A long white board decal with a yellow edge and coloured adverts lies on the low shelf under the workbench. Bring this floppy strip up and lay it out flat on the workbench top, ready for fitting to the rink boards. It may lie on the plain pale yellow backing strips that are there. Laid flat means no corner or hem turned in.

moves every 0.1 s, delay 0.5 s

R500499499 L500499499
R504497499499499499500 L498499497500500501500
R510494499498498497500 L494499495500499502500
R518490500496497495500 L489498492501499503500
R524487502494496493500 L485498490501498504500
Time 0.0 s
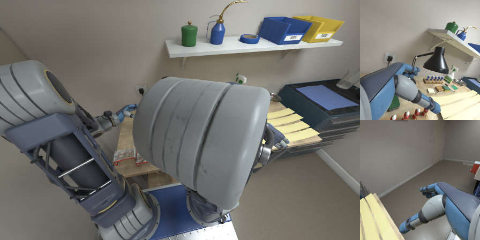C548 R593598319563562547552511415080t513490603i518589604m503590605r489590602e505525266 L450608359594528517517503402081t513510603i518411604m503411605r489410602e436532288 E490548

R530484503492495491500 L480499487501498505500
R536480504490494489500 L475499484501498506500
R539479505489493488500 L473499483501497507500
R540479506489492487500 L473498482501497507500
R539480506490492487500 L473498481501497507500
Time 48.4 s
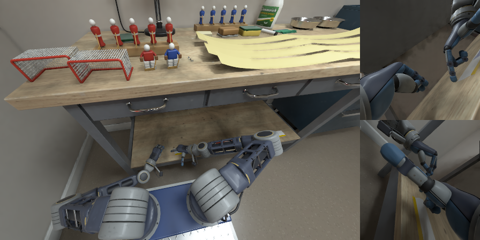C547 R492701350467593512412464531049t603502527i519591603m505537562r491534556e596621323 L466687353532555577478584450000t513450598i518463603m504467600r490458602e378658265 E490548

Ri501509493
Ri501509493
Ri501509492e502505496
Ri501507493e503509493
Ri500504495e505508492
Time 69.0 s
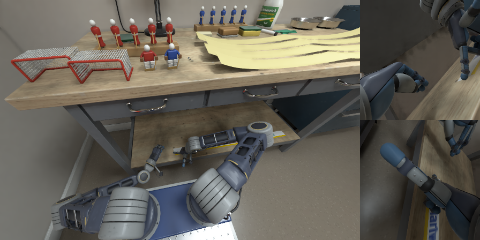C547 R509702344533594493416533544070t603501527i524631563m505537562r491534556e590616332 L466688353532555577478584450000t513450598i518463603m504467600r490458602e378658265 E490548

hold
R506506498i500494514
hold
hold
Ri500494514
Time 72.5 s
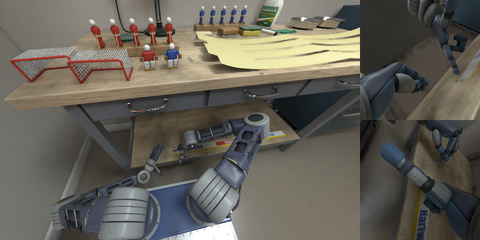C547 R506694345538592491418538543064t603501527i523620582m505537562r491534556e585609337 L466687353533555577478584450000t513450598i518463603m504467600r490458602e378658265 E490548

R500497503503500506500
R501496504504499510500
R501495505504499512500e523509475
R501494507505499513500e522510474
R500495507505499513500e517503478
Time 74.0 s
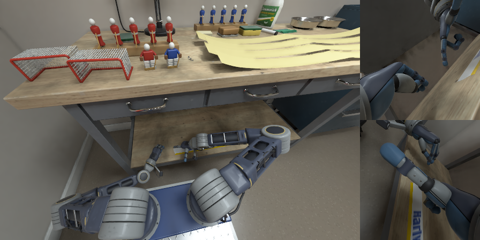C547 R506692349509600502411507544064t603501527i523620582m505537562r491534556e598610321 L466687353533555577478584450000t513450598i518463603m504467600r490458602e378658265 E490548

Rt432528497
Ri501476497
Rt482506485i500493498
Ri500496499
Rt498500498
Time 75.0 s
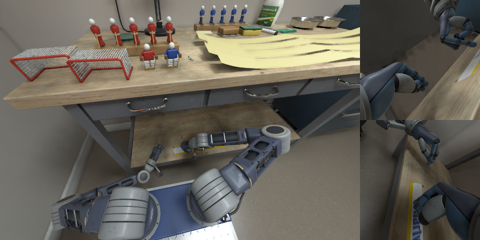C547 R506692349509600502411507544000t518537569i514541605m505537562r491534556e598610321 L466687353532555577478584450000t513450598i518463603m504467600r490458602e378658265 E490548

R483492529508500514500e497504505
R481489531509498516500e497505506
R480488531509495518500e496508505
R481487527509492518500e495508506
R483488520508489517500e495509506
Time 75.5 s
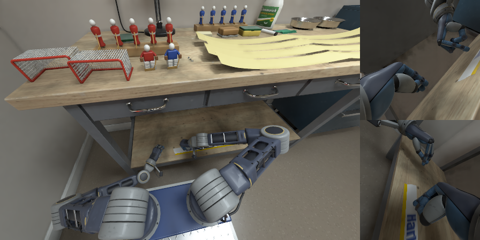C547 R502691356498600508411495545000t517537568i514540605m505537562r491534556e597611322 L466688353532555577478584450000t513450598i518463603m504467600r490458602e378658265 E490548

R486491513505486515500e495510506 Le501499500
R491496506503484512500e495510506
R496502499501482508500e495509506
R501505495499482505500e495507506
R505509492498483501500e495508505
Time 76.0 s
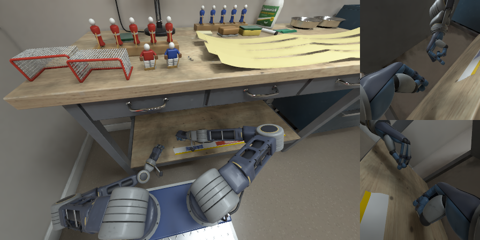C547 R490684372466592521413461531000t517537568i514540605m505537562r491534556e595614326 L466687353532555577478584450000t513450598i518463603m504467600r490458602e378657265 E490548

R508511491497485499500e495507505
R510511491497487497500e495505505
R509509493497490497500e497501504
R507505495498494497500e497501503
R504503498499497498500
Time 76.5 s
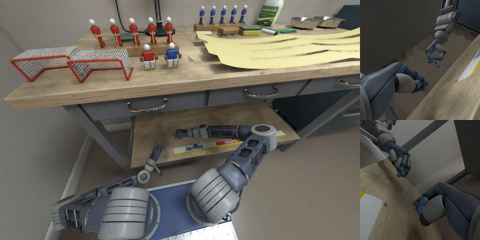C547 R489686371450586508414449504000t517537568i514540605m505537562r491534556e592618329 L466687353532555577478584450000t513450598i518463603m504467600r490458602e378658265 E490548

R501500499
hold
hold
hold
R500502500
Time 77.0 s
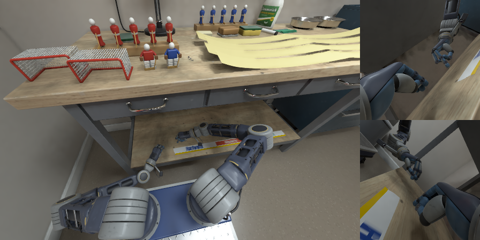C547 R493690367453588496412453492000t517537568i514540605m505537562r491534556e591620330 L466687353532555577478584450000t513450598i518463603m504467600r490458602e378657264 E490548

R500506500
R500510499
R500512499
R500512500
R500510500
R500507500
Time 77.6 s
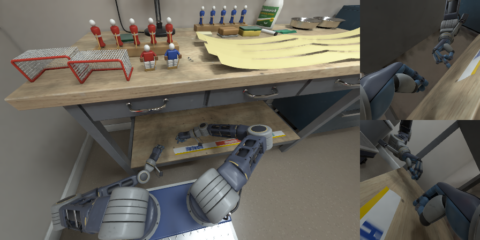C547 R493692367453588496412453492000t517537568i514540605m505537562r491534556e590621330 L466688353532555577478584450000t513450598i518463603m504467600r490458602e378658264 E490548

R500505499
hold
R500500500
hold
hold
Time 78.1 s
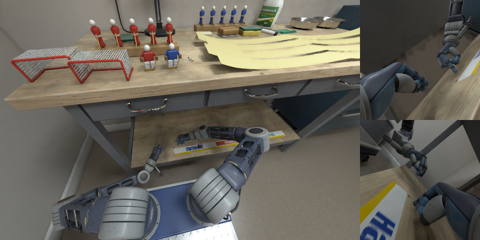C547 R493698367453588496412453492000t517537568i514540605m505537562r491534556e589626331 L466688353532555577478584450000t513450598i518463603m504467600r490458602e378658264 E490548

hold
R500502499
R500505499
R500506500
R500506500
R500509500500500500500
R500512500
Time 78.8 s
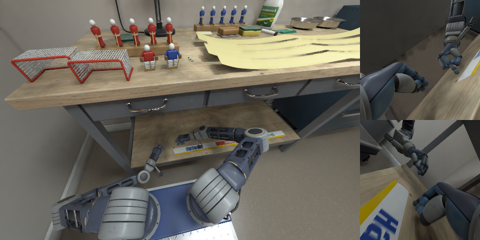C547 R493699367453588496412453492000t517537568i514540605m505537562r491534556e589627331 L466688353532555577478584450000t513450598i518463603m504467600r490458602e378658264 E490548

R500513500
R499514500
hold
R498515500
hold
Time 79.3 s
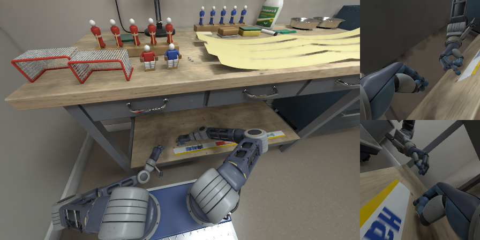C548 R493698365452588495412452492000t517537568i514541605m505537562r491534556e590626328 L467685351533555577478584450000t513450598i518463603m504467600r490458602e378656263 E490548

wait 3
R498514499i500497499
R498514498
R498515497i501496499
R498515497
R498515496i501495498
R498515495
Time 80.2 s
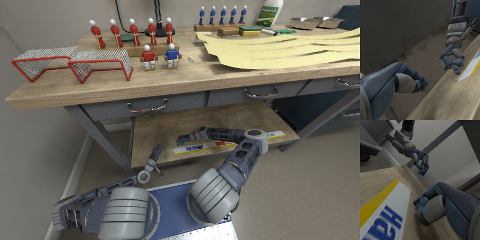C548 R494698365452587495413452492000t517537568i514542605m505537562r491534556e590627328 L467686351533555577478584450000t513450598i518463603m504467600r490458602e378656263 E490548

Ri501494498
R497515494i501492497
R497515494i502491497
R498516493i501493498
R498516492
Ri502490497
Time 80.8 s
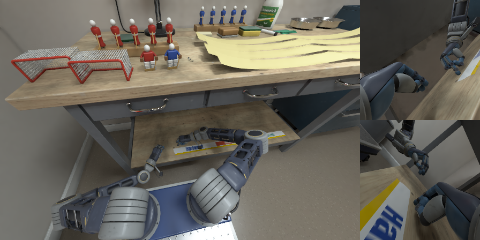C548 R494698365452587496413452493000t517537568i514544606m505537562r491534556e590627327 L467685351533555577478584450000t513450598i518463603m504467600r490458602e378656263 E490548

R497515492i502489496
R497516491i502488496
hold
R497516491
Ri503485495
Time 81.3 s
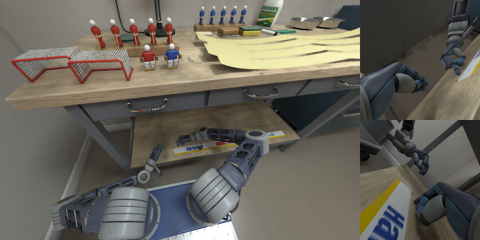C548 R494699365452588497413452493000t517537568i514545606m505537562r491534556e591627326 L467685351533555577478584450000t513450598i518463603m504467600r490458602e378656263 E490548

Ri503485494
R498516492i502484494
hold
Rt506500499
hold
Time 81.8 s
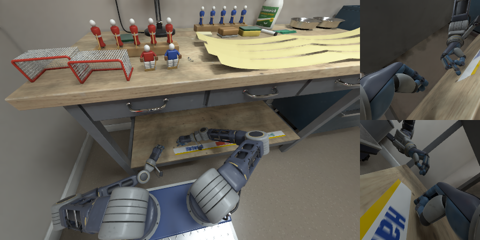C548 R494699364452587497413451493000t517537568i514545606m505537562r491534556e591627326 L467685351533555577478584450000t513450598i518463603m504467600r490458602e378656263 E490548

Rt506500499
Rt506500499i494486494
Rt506500499
Rt506500499
Rt506500499
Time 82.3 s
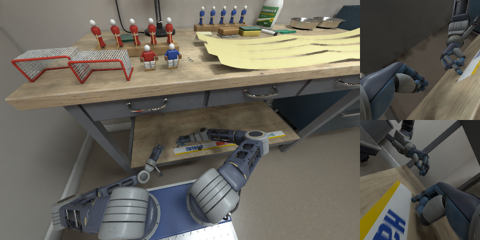C548 R493698364451587496413451494000t520537568i523544606m505537562r491534556e591627327 L467685351533555577478584450000t513450598i518463603m504467600r490458602e378656263 E490548

Rt506500498
Rt506500498
Rt505501498
Rt505501497
Rt505501497
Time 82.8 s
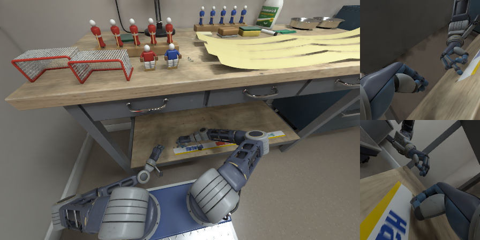C548 R494698363451587495413451493000t530537566i520545606m505537562r491534556e591627326 L467685351533555577478584450000t513450598i518463603m504467600r490458602e378656263 E490548

Rt505501497
R500517496501500498500t505501497
R500517496501500500500t505501496
R500516496501500501500t504502496
R499516496501499501500t504502496
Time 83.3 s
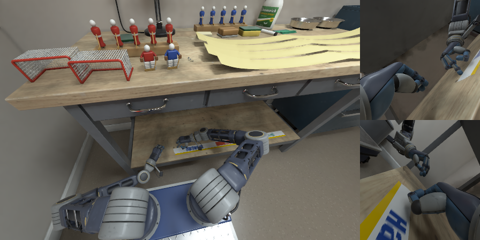C548 R494698363451587495413451493000t538537563i520545606m505537562r491534556e591627326 L467685351533555577478584450000t513450598i518463603m504467600r490458602e378656263 E490548

R500516496501499501500t504502496
R500516496501500501500t503502495
R499516496501500501500t503502495
R499516496501500501500t503502495
R499516496501500501500t503502495
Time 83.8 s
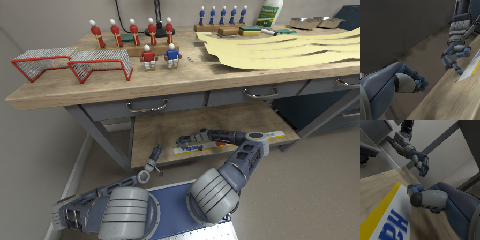C548 R494698363448585495415448494000t546539557i520545606m505537562r491534556e591630325 L467685351533555577478584450000t513450598i518463603m504467600r490458602e378656263 E490548

R499516496501500501500t502502495
R499516496501499501500t502503495
R499516496501499501500t501503495
R499516496501500501500
hold
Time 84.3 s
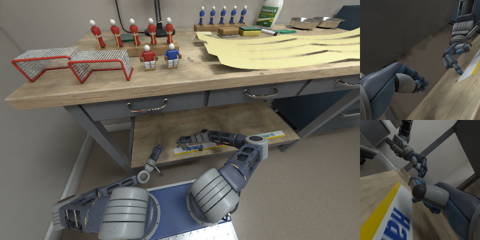C548 R494699363443582494418443494000t551543550i520545607m505537562r491534556e592634322 L467685351533555577478584450000t513450598i518463603m504467600r490458602e378656263 E490548

hold
hold
hold
R498516495
hold
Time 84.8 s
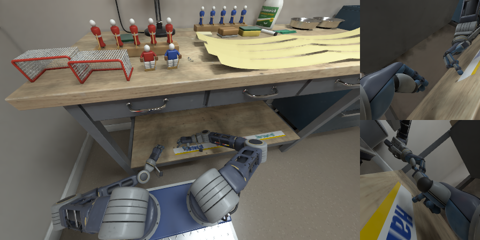C548 R494699363438578494422438494000t553546543i521547607m505537562r491534556e592638320 L467685351533555577478584450000t513450598i518463603m504467600r490458602e378656263 E490548

R498516494
hold
R498516494
R498517493
hold
R498516493
R498516492
hold
R498516492
R498516491
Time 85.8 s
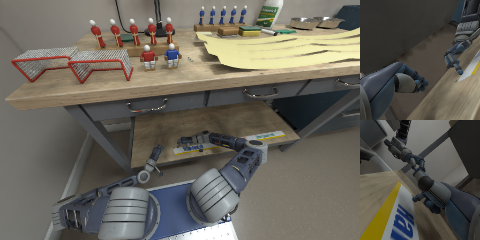C548 R495699363438578494422438495000t553547543i520548607m505537562r491534556e592638320 L467685351533555577478584450000t513450598i518463603m504467600r490458602e378656263 E490548

R498517491
R498517491
hold
R498516490
hold
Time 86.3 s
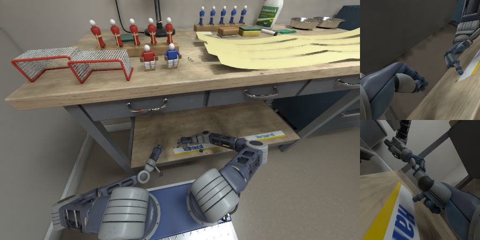C548 R495699363438578495422438495000t553547543i520548607m505537562r491534556e592638319 L467685351533555577478584450000t513450598i518463603m504467600r490458602e378656263 E490548

R498516491
hold
hold
R498517491
hold
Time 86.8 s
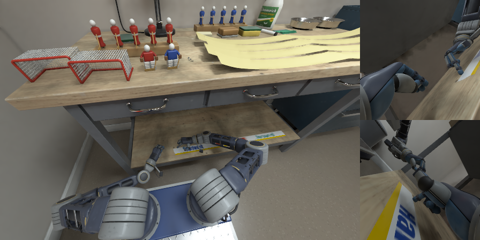C548 R495699362438578495422438495000t553547543i520549607m505537562r491534556e593638319 L467685351533555577478584450000t513450598i518463603m504467600r490458602e378656263 E490548

R498517490
R498517489
hold
R498517489
R498517489
R498517489
R498517489
R498517488
hold
R498517488
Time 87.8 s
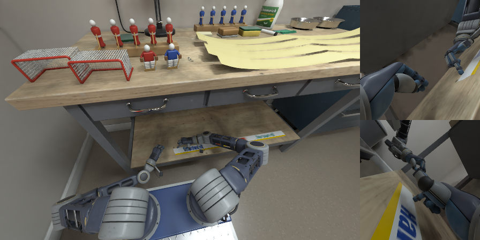C548 R495699362438578495422438495000t553547543i519550607m505537562r491534556e593639319 L467685351533555577478584450000t513450598i518463603m504467600r490458602e378656263 E490548

hold
R498517488
hold
R498517488
hold
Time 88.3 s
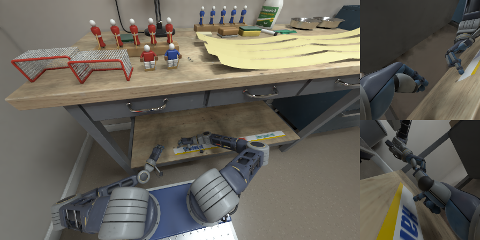C548 R496700362438578496422438495000t553547543i519551608m505537562r491534556e593639318 L467685351533555577478584450000t513450598i518463603m504467600r490458602e378656263 E490548

hold
R497517489
hold
hold
hold
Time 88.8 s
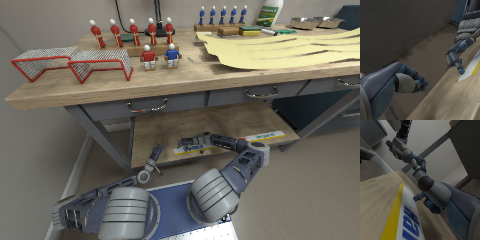C548 R496700361438578496422438495000t553547543i519552608m505537562r491534556e594639318 L467685351533555577478584450000t513450598i518463603m504467600r490458602e378656263 E490548

R497517488
hold
R498518488
R498518487
hold
R497517487
hold
R497517486
R498517486
R498517485
hold
R498517485
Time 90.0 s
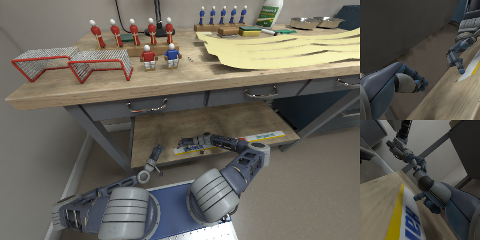C548 R496700361438578496422437496000t553547543i519553608m505537562r491534556e594639317 L467685351533555577478584450000t513450598i518463603m504467600r490458602e378656263 E490548

hold
R497517484
R497517484
hold
R497517484
hold
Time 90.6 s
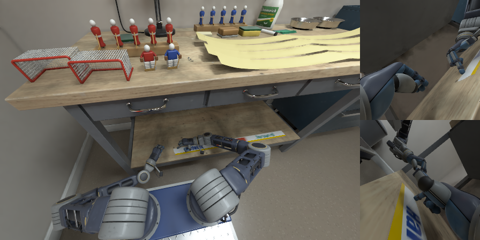C548 R496700361438578497422438496000t553547543i518554608m505537562r491534556e594639317 L467685351533555577478584450000t513450598i518463603m504467600r490458602e378656263 E490548

R497517484
hold
R497517485
R497516486
R496515487
hold
R497515488
R497515489
R496515490
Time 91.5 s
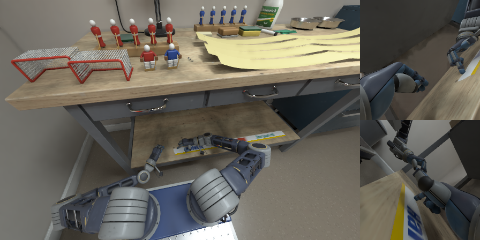C548 R497700360438578497422438496000t553547543i518555608m505537562r491534556e594639316 L467685351533555577478584450000t513450598i518463603m504467600r490458602e378656263 E490548

R496515491
R497515491
R497515492
R497515493
R497515494
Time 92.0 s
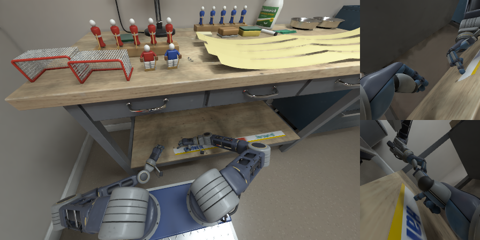C548 R496700361438578496422438495000t553547543i519554608m505537562r491534556e594639317 L467685351533555577478584450000t513450598i518463603m504467600r490458602e378656263 E490548

R497516494
R497515495
R497515496
R497515496
R497515497
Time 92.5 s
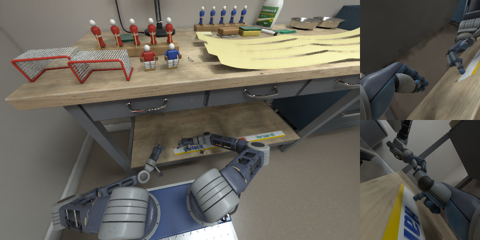C548 R496700361438578495422438495000t553547543i520552608m505537562r491534556e593639318 L467685351533555577478584450000t513450598i518463603m504467600r490458602e378656263 E490548

R497515498
R498515498
R498515499
hold
R498515499
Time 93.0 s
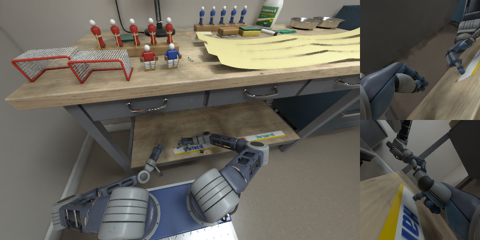C548 R496700361438578494422437495000t553547543i521552608m505537562r491534556e593639319 L467685351533555577478584450000t513450598i518463603m504467600r490458602e378656263 E490548

hold
hold
R498514499
R498513500
R498512501
R498512502
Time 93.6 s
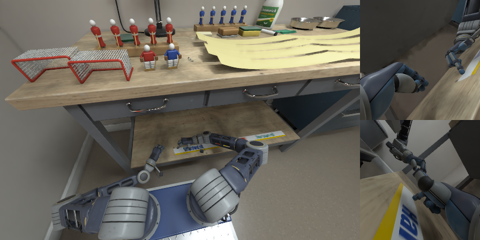C548 R495700362438578493422437494000t553547543i522551608m505537562r491534556e593639319 L467685351533555577478584450000t513450598i518463603m504467600r490458602e378656263 E490548

R498512502
R498511502
R498511503
R498511504
R498511504
R498511505
hold
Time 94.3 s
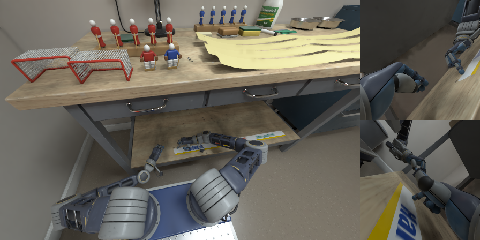C547 R495702364438578493422438494000t553547543i523551608m505537562r491534556e592640322 L466688353532555577478584450000t513450598i518463603m504467600r490458602e378658265 E490548

R500499499500500500500
hold
hold
hold
hold
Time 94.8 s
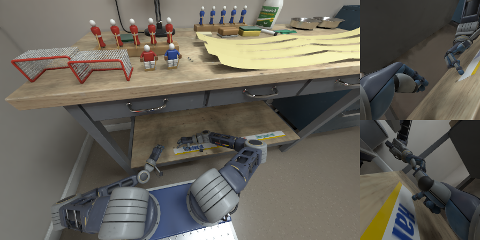C548 R495699363438578493422438493000t553547543i523550608m505537562r491534556e591638321 L467685351533555577478584450000t513450598i518463603m504467600r490458602e378656263 E490548

R501505500
R501507500
R501510499
R501513499
R501515498
R500517497
R499518496
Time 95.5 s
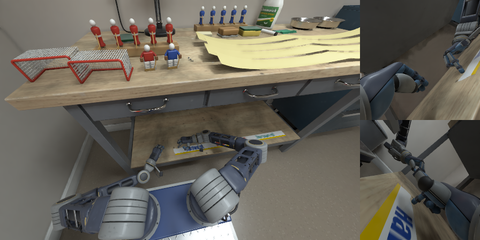C547 R494701365438578492423437494000t553547543i520541605m505537562r491534556e591640323 L466688353532555577478584450000t513450598i518463603m504467600r490458602e378658265 E490548

R498518495
hold
R497518494
R497519494
R497519493
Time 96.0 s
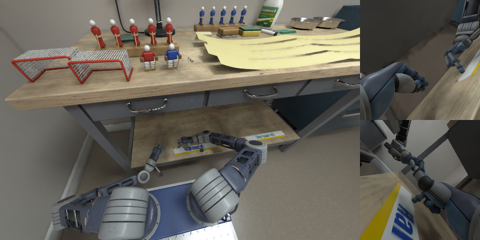C548 R496699363437577492423436494000t553547543i520545606m505537562r491534556e592639320 L467685351533555577478584450000t513450598i518463603m504467600r490458602e378656263 E490548

hold
R496519492
hold
R497519492
R497519491
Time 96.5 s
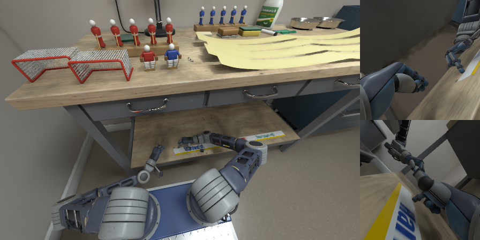C548 R496699363436577492424436495000t553547543i521547607m505537562r491534556e592639319 L467685351533555577478584450000t513450598i518463603m504467600r490458602e378656263 E490548

hold
hold
hold
hold
R497519492
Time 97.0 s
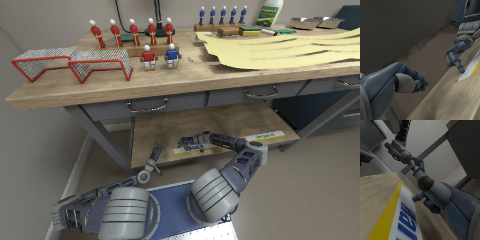C548 R496699362436576492424436495000t553547543i520549607m505537562r491534556e592640319 L467685351533555577478584450000t513450598i518463603m504467600r490458602e378656263 E490548

R497520491
hold
R496519491
R496519490
R496520490
R496520489
hold
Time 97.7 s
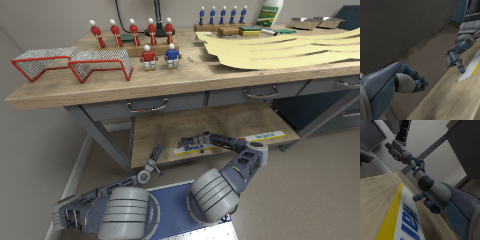C548 R496700362436576493424435495000t553547543i520550608m505537562r491534556e593640318 L467685351533555577478584450000t513450598i518463603m504467600r490458602e378656263 E490548

R496520488
hold
R496520488
R496520487
hold
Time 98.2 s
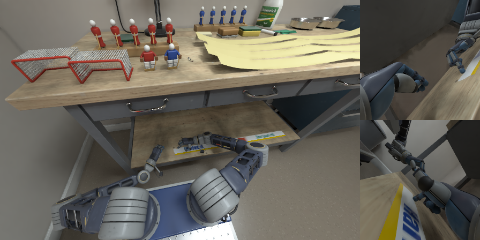C548 R496700362436576493424435495000t553547543i520550608m505537562r491534556e593640318 L467685351533555577478584450000t513450598i518463603m504467600r490458602e378656263 E490548

R496519487
R496519486
hold
hold
hold
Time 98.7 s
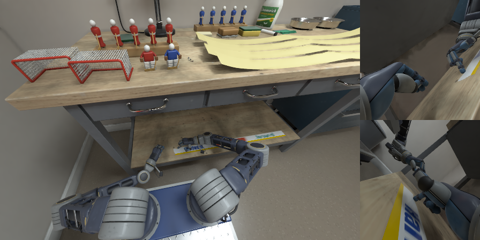C548 R497700361436576494424435496000t553547543i519551608m505537562r491534556e593640317 L467685351533555577478584450000t513450598i518463603m504467600r490458602e378656263 E490548

R496520488
hold
hold
R496520487
hold
hold
hold
hold
R496520486
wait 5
R496520485
hold
hold
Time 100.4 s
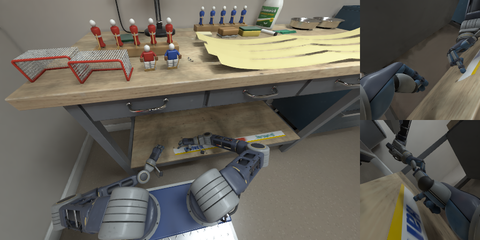C548 R497700361436576494424436496000t553547543i519552608m505537562r491534556e594640317 L467685351533555577478584450000t513450598i518463603m504467600r490458602e378656263 E490548

hold
R496520485
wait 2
R496519485
R496517484
R496515484
R496514485
R497513484
hold
R497513485
R497513485
